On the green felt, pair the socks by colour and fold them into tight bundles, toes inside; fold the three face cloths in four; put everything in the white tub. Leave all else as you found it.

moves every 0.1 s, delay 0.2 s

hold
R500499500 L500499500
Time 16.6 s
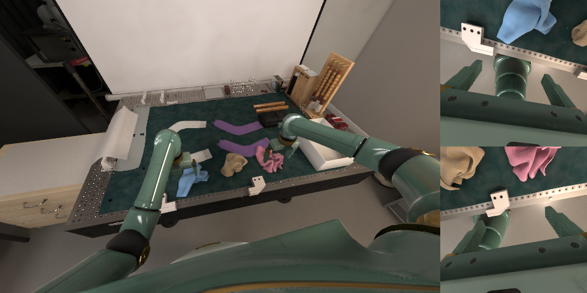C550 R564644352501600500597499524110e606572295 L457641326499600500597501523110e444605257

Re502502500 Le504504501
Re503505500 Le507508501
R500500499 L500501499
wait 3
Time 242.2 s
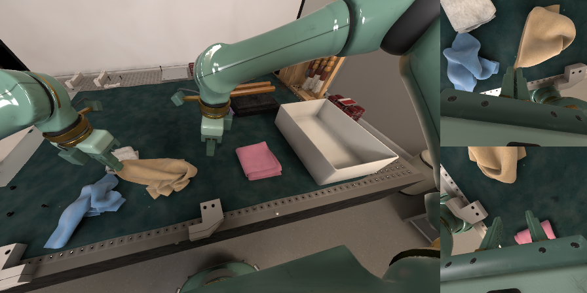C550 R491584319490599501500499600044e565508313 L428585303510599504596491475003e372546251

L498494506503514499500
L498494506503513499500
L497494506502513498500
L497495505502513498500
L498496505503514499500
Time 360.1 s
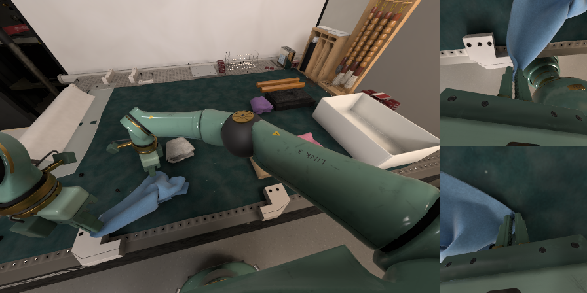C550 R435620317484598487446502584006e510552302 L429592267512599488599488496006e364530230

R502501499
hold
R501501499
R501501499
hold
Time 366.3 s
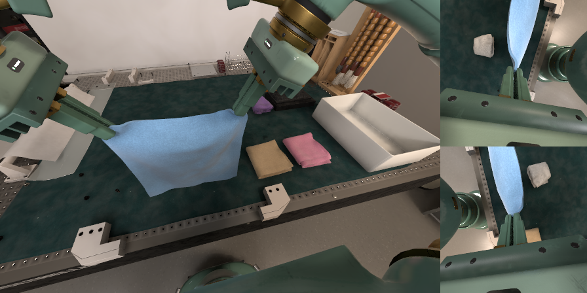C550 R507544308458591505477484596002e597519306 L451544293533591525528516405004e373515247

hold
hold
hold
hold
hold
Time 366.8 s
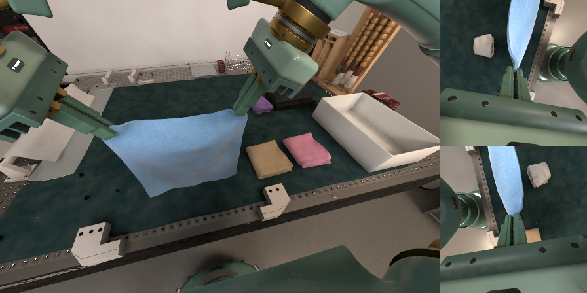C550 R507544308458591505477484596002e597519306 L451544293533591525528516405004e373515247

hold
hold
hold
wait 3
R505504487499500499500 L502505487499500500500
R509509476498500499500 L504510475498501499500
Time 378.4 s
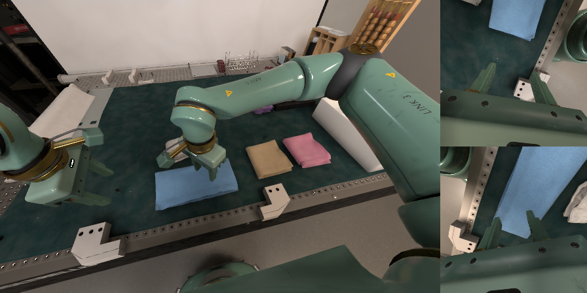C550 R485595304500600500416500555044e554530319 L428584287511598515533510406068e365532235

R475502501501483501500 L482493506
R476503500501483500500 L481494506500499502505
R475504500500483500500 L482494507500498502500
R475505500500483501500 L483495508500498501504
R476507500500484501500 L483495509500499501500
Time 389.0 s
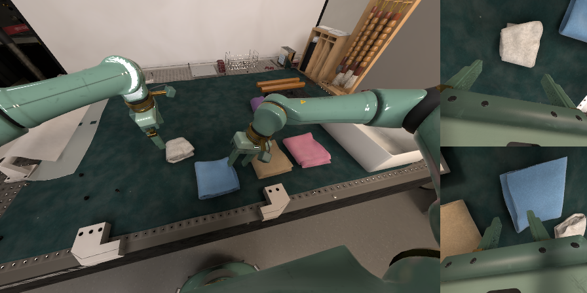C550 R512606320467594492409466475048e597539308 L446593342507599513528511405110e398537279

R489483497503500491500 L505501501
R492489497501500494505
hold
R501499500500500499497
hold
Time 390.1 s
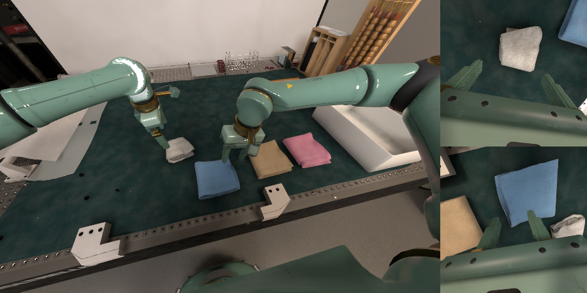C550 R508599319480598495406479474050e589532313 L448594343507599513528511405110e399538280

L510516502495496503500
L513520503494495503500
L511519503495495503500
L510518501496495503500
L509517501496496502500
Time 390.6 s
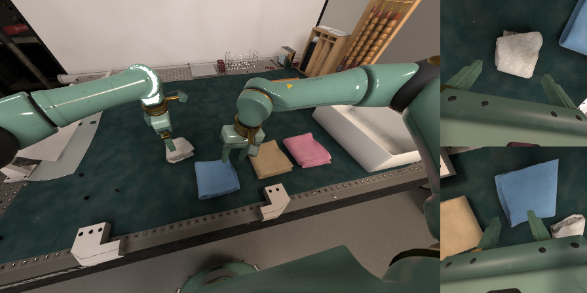C550 R508599319480598495406479474050e589532312 L453601344502600506534505406110e407540284

L507517501497498501500
L504516501498499501500
L502516500
L501514500
L500515500
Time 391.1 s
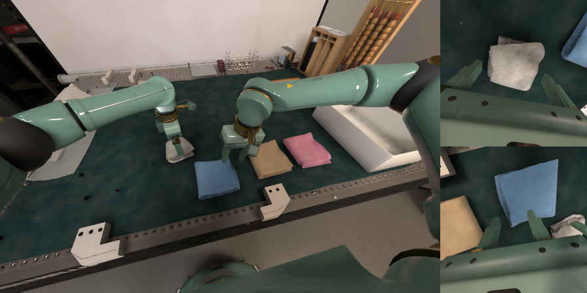C550 R508599319480598495406479474050e589532313 L456610344499600501537501407110e414545287

L499514500
L500513499
L500513499
L500512499
L500510499
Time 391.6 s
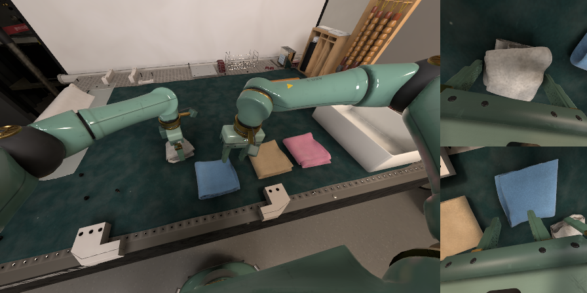C550 R508599319480598495406479474050e589532313 L456618344500600501537501407110e415550286

L500506499
hold
hold
L500499500
L500499500500499500479
hold
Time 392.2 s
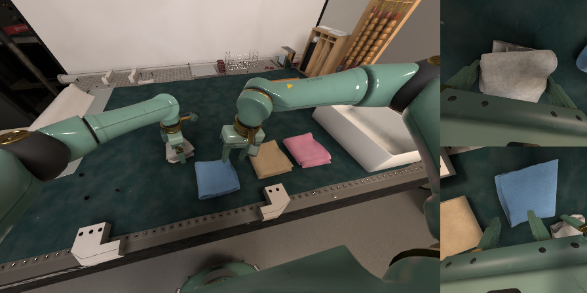C550 R508599319480598495406479474050e589532313 L456621344500600501537501407110e416552286

hold
hold
L501499500500500500490
L501499500500500500490
L500499499500500500490
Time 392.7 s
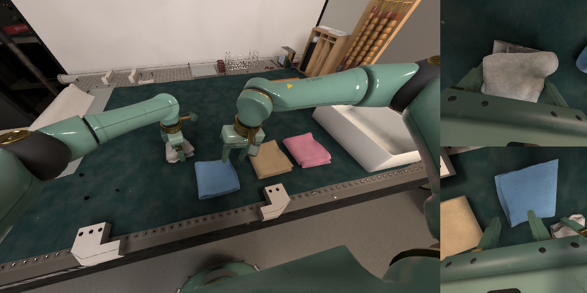C550 R508599319480598495406479474050e589532313 L456621344500600501538501408079e416552286

hold
L500499500501500500497
L500499500
hold
hold
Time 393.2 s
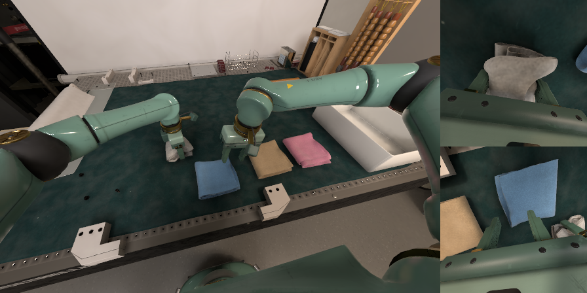C550 R508599319480598495406479474050e589532313 L456621344500600502538502408066e415551286

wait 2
L500500499500500500494
hold
L500499499500500500497
hold
L500499500
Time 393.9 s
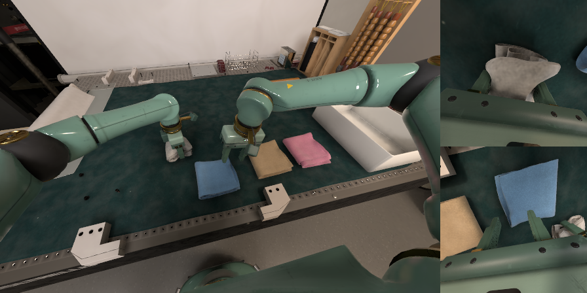C550 R508599319480598495406479474050e589532313 L456621344500600502538502408058e415551286

L500499500500500500497
hold
L500496500
L500494500
L500490499
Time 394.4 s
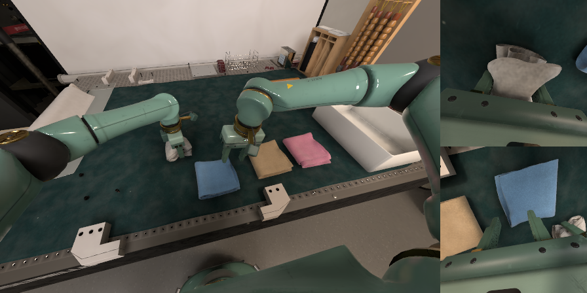C550 R508599319480598495406479474050e589532313 L456621344500600502538502408055e415551286

L500486499
L499481499500500500504e497486501
L499478500
L499482500500500500496
L500491499
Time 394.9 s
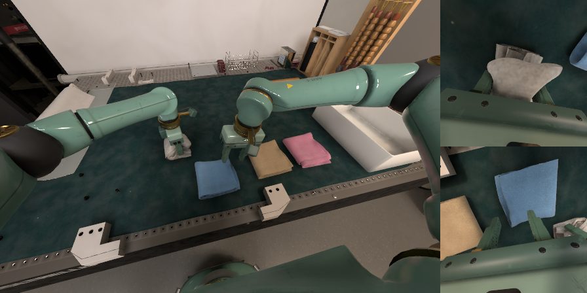C550 R508599319480598495406479474050e589532313 L455614344500600502538502408059e414546286

L500498499
hold
hold
hold
L500507499
L500514499
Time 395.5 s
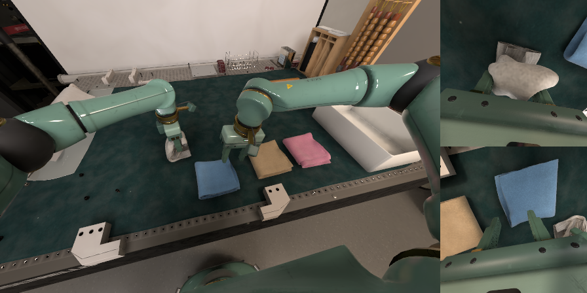C550 R508599319480598495406479474050e589532313 L455611345500600502538502408055e414545287

L500516499
L500513500
L500510499
L500507499500500500509
L500504500
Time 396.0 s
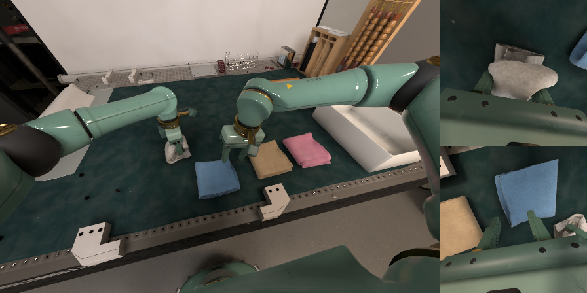C550 R508599319480598495406479474050e589532313 L455617344500600501538502408055e414549286

L501503500500500500524
hold
L500501499500500500526
L500500500
hold
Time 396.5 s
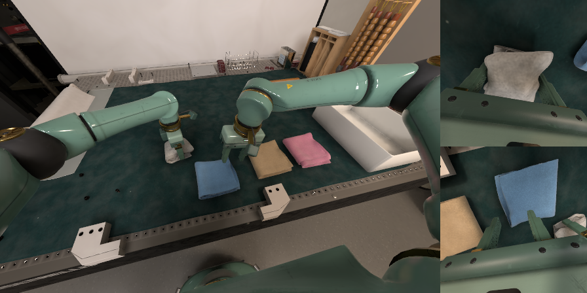C550 R508599319480598495406479474050e589532313 L455619344500600501538501408098e415550286

hold
hold
hold
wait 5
L500503500
L500506500
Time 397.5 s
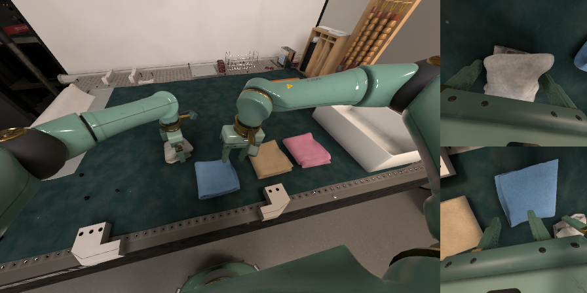C550 R508599319480598495406479474050e589532313 L455619345500600501538501408110e415550286

L501507500
L501504500500500500489
L501502500
L502502500500500500471
L502502500
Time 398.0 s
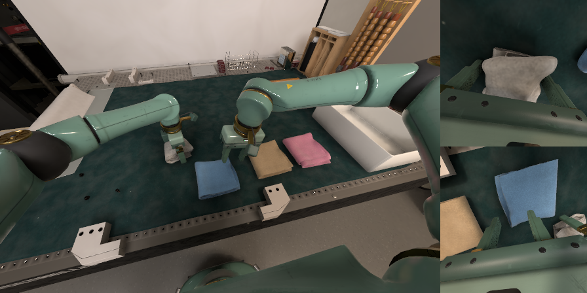C550 R508599319480598495406479474050e589532313 L456622345500600501538501408099e416552287

L502502500
L502502500
L502502500500501500490
L502502500500501500490
L500502500500500500493
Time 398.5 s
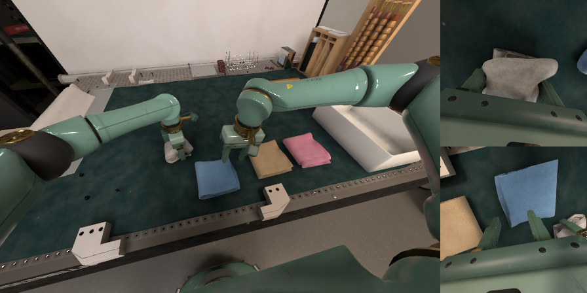C550 R508599319480598495406479474050e589532313 L456622345499600501538501407069e417552287

hold
hold
hold
L500502499500500500490
L499502499500500500490
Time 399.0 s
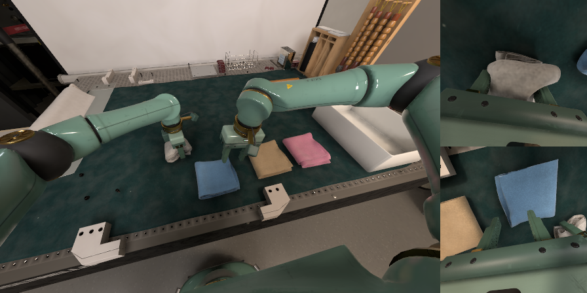C550 R508599319480598495406479474050e589532313 L456622345500600501538501407062e417552287

L498501499500500500492
hold
hold
hold
hold
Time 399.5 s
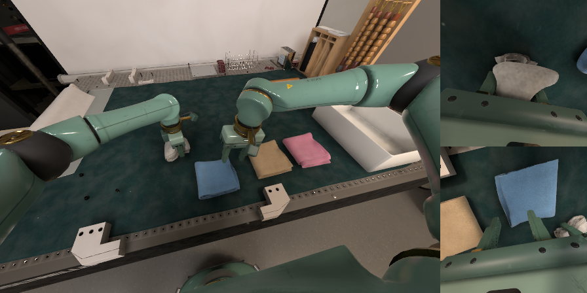C550 R508599319480598495406479474050e589532313 L456622345500600501538501407045e416552287

hold
L499501500500500500504
hold
L499498500
L498493499500500500496
L498488499
L499486499
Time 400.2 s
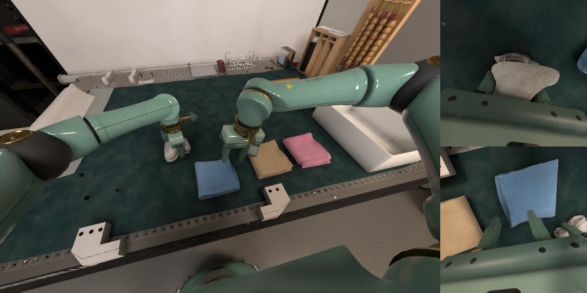C550 R508599319480598495406479474050e589532312 L455621345500600501538501407045e416551286

L500486499
L500486500
L500486500
L500487499500500500504
L499490498
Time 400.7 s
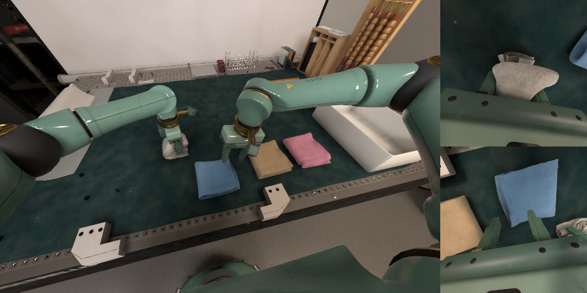C550 R508599319480598495406479474050e589532313 L455614345500600501538501407045e414547286

L499495499500500501497
hold
L501500500500500500500
hold
L500499499
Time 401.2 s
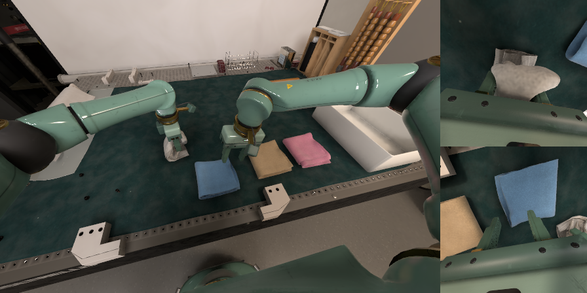C550 R508599319480598495406479474050e589532313 L455611345499600502538502407046e414546286

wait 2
L500501500
L500506500
L500511500
L500513499
L500513499
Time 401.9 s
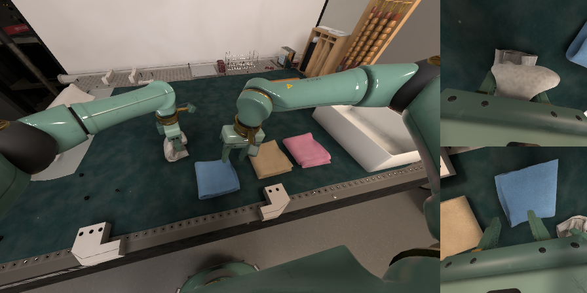C550 R508599319480598495406479474050e589532313 L455613345499600501538502407046e414547286

L501510499
L501507500500500500516
L501504499
L501502499500500500539
L500501499
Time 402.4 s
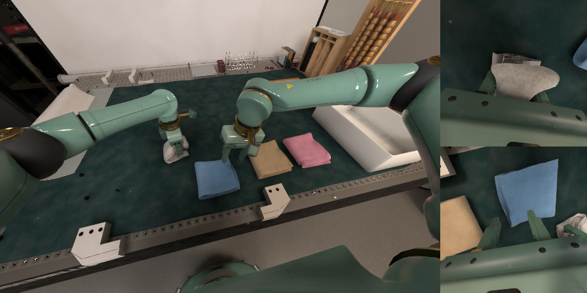C550 R508599319480598495406479474050e589532313 L455619345499600501538501407063e415550286

hold
L500500500
L501500500500500500517
hold
L500501500
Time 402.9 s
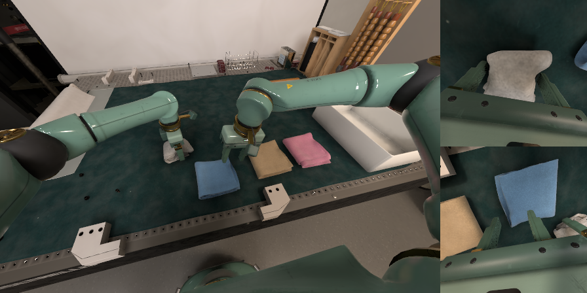C550 R508599319480598495406479474050e589532313 L455619345499600501538501407107e415551286

L499502500
L500504500
L500505500
L500506500
hold
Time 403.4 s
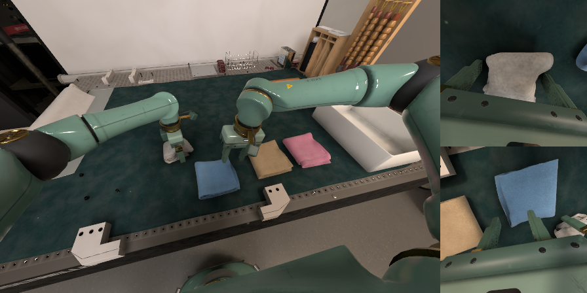C550 R508599319480598495406479474050e589532313 L455621345499600501538501407110e416552286

L500502499
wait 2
L501502499500500500494
L503502500
L503502500500500500494
hold
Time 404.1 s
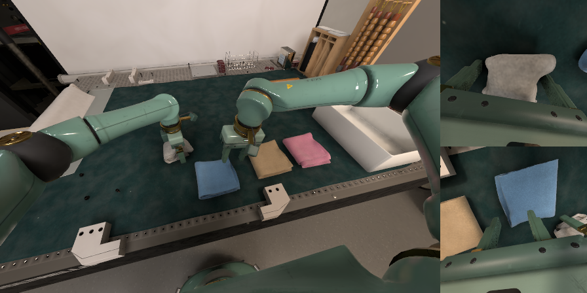C550 R508599319480598495406479474050e589532313 L455622345500600502538502407104e416552287

L501502499500500500494
L500502499
L499502498500500500494
L498502498
L499502499500500500494
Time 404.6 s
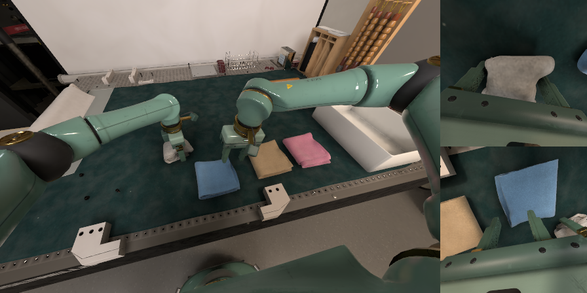C550 R508599319480598495406479474050e589532313 L456622345500600501538501407087e416552286

L500502499
L501502500500500500494
hold
L500502499500500500494
hold
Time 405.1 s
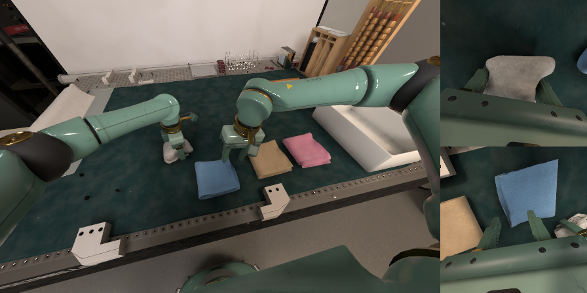C550 R508599319480598495406479474050e589532313 L456622345500600501538501408074e416552287

L500502500500500500494
hold
L500502500500500500494
hold
L500502500500500500494
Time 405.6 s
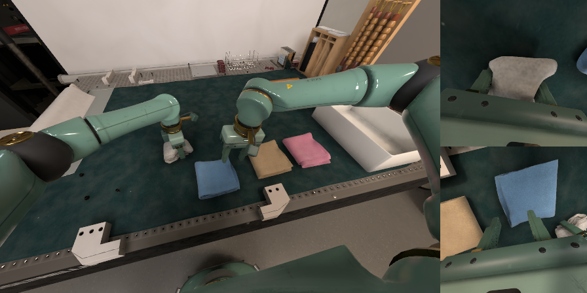C550 R508599319480598495406479474050e589532313 L456622345500600501538501408056e416552287

hold
L500502500500500500494
hold
L500502500500500500494
hold
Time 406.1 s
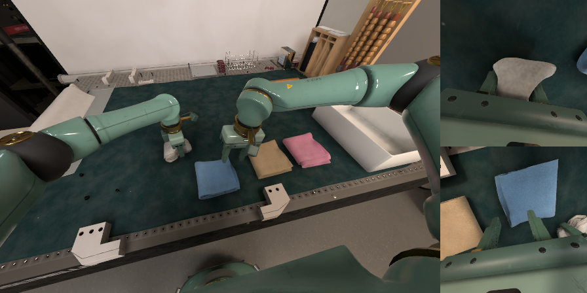C550 R508599319480598495406479474050e589532313 L456622345500600501538501408044e416552287

L500502500500500500494
hold
L500502500500500500494
hold
L500502500500500500494
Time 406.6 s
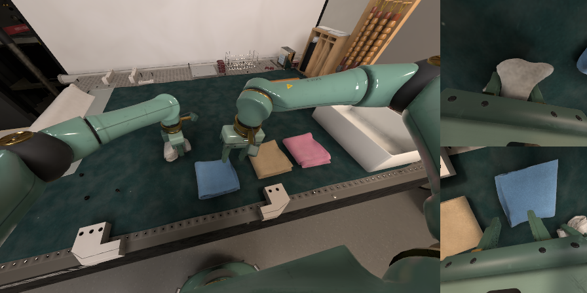C550 R508599319480598495406479474050e589532313 L456622345500600501538501408029e416552287

hold
L500502500500500500494
Le500497501
L500502500500500500494
hold
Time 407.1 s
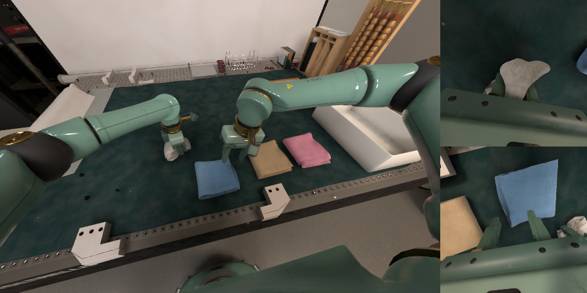C550 R508599319480598495406479474050e589533313 L456622345500600501538501408022e416552287

hold
hold
R499500499 L500497500500500500494
R497500499 L500492499
R495499498500500499500 L499487500
R495499498 L499485500
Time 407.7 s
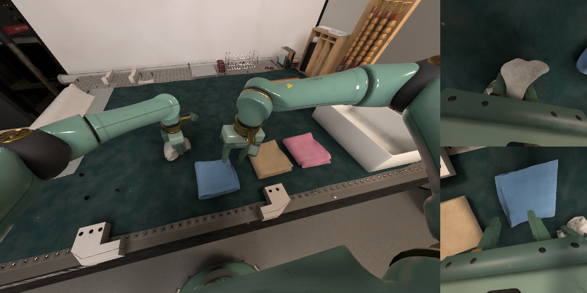C550 R508599319480598495406479474050e588532313 L456621345500600501538501408019e416550287

R494499498501500498500 L499484500500501500494
R494500498501500498500 L499484500
R493500497501500498500 L498484500
R492500497501500498500 L498484499
R491500497501500497500 L497483498
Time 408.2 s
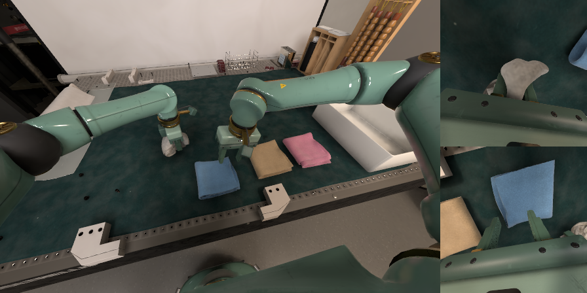C550 R505599318483598496405482474050e584532314 L455613345500600501537501407018e414546287

R489500496501500497503 L494482497
R487501495501500496500 L491480496500501500500
R485502495501500495496 L490479494500502500500
R483503494501500495500 L489480494500502500500
R483503494501500495500 L488480494499503500500
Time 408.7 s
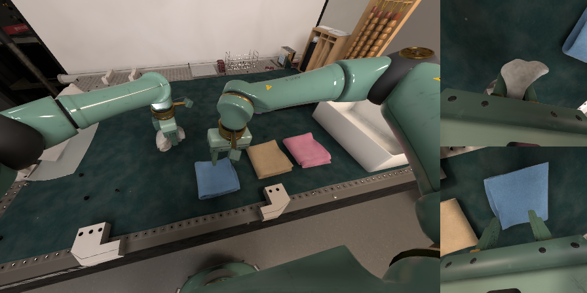C550 R499600316489599497404488474053e574530317 L452604344500600502537502407018e409541285

R483504494502500494500 L487481494499503500500
R483504494502500494500 L487481493500503500500
R482506494502500494500 L488482492500503500500
R482507494502500494500 L488481492
R481510494502500494500 L489482492499503501500
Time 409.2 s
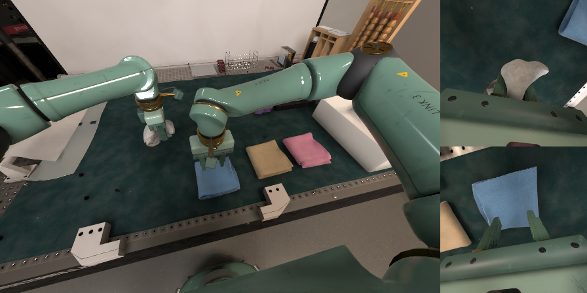C550 R490602314499600500404499474048e558529319 L446594340500600502532502405018e402535282

R481512494502500494500 L488483491499503501500
R481514494502500494500 L488484490500504500500
R482514494502500494500 L488485491500503500500
R488509496501500496500 L492490494500502500500
R495503498
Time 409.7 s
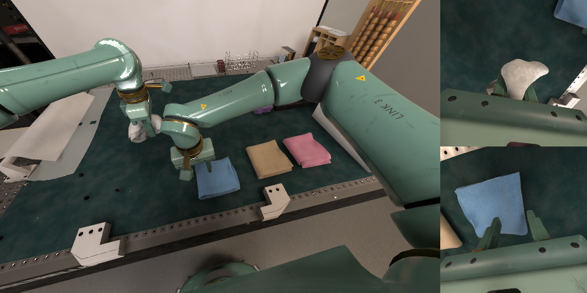C550 R480608311511599503404511474048e540532317 L440585336499600502527502404018e396530278

hold
hold
hold
hold
hold
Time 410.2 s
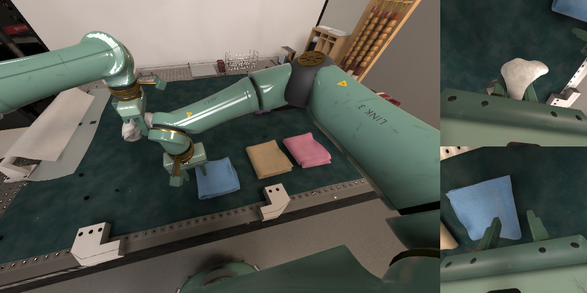C550 R478610310513599504404514474048e538532317 L438584335499600502526502403018e396530277

R507504501500500500504
R513509502500500500506
R514511502
R510511501
R505512501
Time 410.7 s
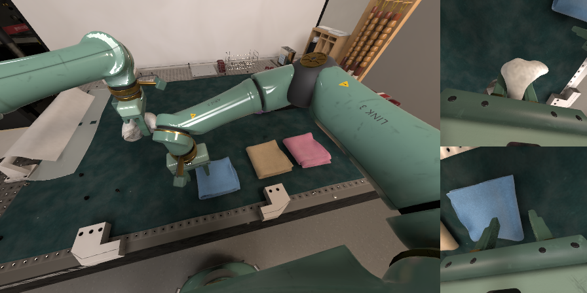C550 R481612311513599504404513474054e541534318 L438584335499600502526502403018e396530277

R501512500
R499512500
R500511500
R500507500
hold
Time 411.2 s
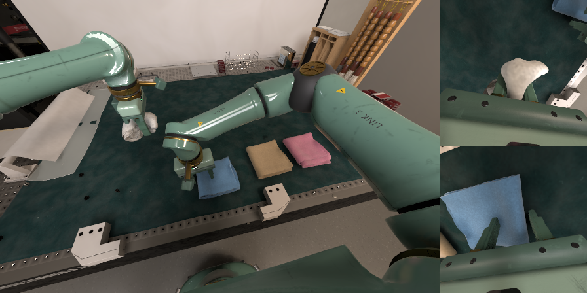C550 R483618311513599503404513474054e542537318 L438584335499600502526502403018e396530277

hold
hold
hold
R501501500500500500489
R502501501
R503501501500499501487
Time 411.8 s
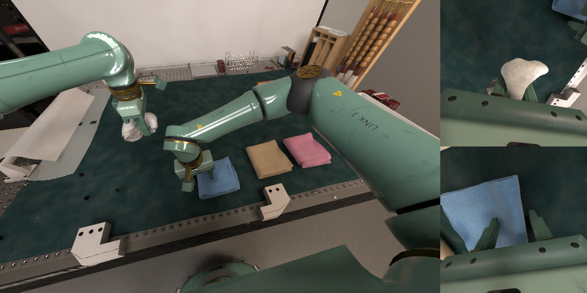C550 R483619311514599504404514474045e541538318 L438584335499600502526502403018e396530277

R503502501
R503502500500500501490
R504502501
R504502501500500500490
R505502501500500500490
